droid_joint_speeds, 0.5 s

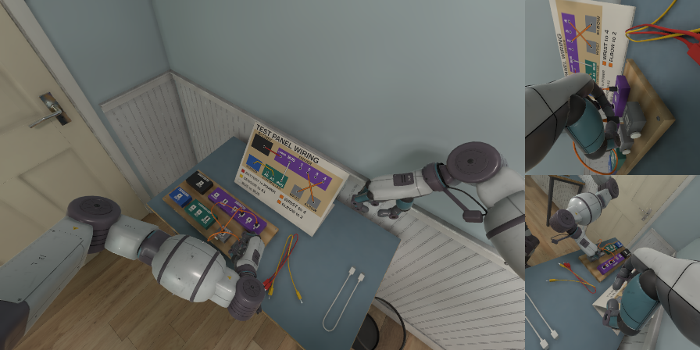R joints 96 74 -80 101 120 -71 -63, 603 -378 336, 1 0 -100, 10 99 0, 10, tips 25 37 133, 26 80 135, 9 55 94. L joints 75 20 -109 114 -8 -110 55, 548 -3 75, 44 66 -61, -87 47 -13, 1, tips 24 -42 133, 28 -71 136, 9 -56 79. Torso joints 524. Base. Camera 233 -125 910, 60 9 -80, 18 -98 3

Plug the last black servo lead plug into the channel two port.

[0.00, 0.00, 0.00, 0.00, 0.00, 0.00, 0.00, 0.91, 0.000, 0.000, 0.000, 0.000, 0.000, 0.000, 0.000, 0.000, 0.000, -0.01, 0.00, 0.00, -0.03, -0.01, 0.01, 0.01, 1.00, 0.000, 0.000, 0.000, 0.000, 0.000, 0.000, 0.000, 0.000, 0.000, 0.000, 0.000, 0.000, 0.000]
